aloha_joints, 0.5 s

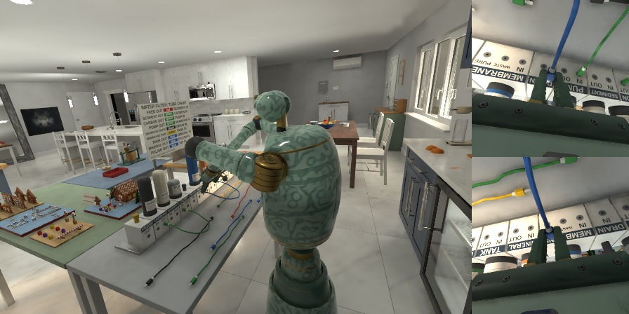R joints 120 38 -130 114 -135 62 -110, 545 -197 150, 50 0 -87, 0 100 -1, 13. L joints 114 -4 -121 87 -124 71 -102, 543 -52 148, 50 0 -87, 1 100 0, 13. Torso joints 313. Base. Camera -147 906 654, 42 -86 -27, -90 -42 -8
[1.986, -0.069, -2.108, 1.515, -2.165, 1.239, -1.773, 0.12, 2.093, 0.670, -2.267, 1.981, -2.362, 1.090, -1.919, 0.12, 0.313, 0.000, 0.000, 0.000]

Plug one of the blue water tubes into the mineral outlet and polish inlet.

[1.987, -0.070, -2.108, 1.515, -2.165, 1.240, -1.773, 0.00, 2.093, 0.672, -2.267, 1.982, -2.362, 1.089, -1.919, 0.00, 0.313, -0.001, -0.120, 0.000]
